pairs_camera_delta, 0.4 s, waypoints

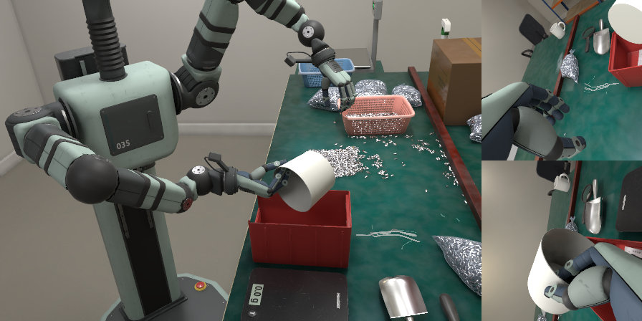R 103 15 994, 81 -58 12, 58 75 -30, 0, tips 13 31 105, 18 41 105, 3 41 105, -11 42 103. L 252 -147 1159, 8 87 48, -63 -33 71, 36, tips 13 -15 104, 18 -64 106, 4 -63 105, -10 -64 102. Camera 1487, -8 -87 -48

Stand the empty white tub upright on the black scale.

R: position x=-6 y=+10 z=-23 rotation rx=-24.0 ry=-2.4 rz=+9.8 thumb thumb_x=+1 thumb_y=+24 thumb_z=-11 index index_x=-3 index_y=-15 index_z=-7 middle middle_x=+0 middle_y=-3 middle_z=-1 ring ring_x=+1 ring_y=-3 ring_z=-2 | L: position x=+0 y=+0 z=+0 grip=+1 thumb thumb_x=+0 thumb_y=+0 thumb_z=+0 index index_x=+0 index_y=+0 index_z=+0
